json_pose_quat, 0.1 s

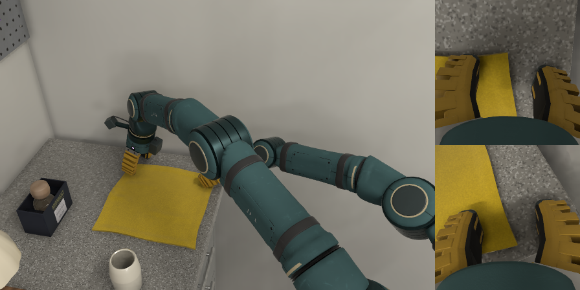R 546 502 20, 22 76 -61, 96 -28 -1, 51. L 551 706 17, 6 23 -97, 97 -24 0, 51. Camera -295 315 782, 77 16 -62, 20 -98 0
{"right": {"position": [0.546, 0.502, 0.020], "rotation": [0.266, -0.720, -0.537, -0.350], "gripper": 0.051}, "left": {"position": [0.551, 0.706, 0.017], "rotation": [0.074, -0.783, -0.610, -0.096], "gripper": 0.051}}

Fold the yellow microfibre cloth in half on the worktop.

{"right": {"position": [0.546, 0.502, 0.017], "rotation": [0.260, -0.719, -0.539, -0.351], "gripper": 0.012}, "left": {"position": [0.552, 0.707, 0.015], "gripper": 0.012}}
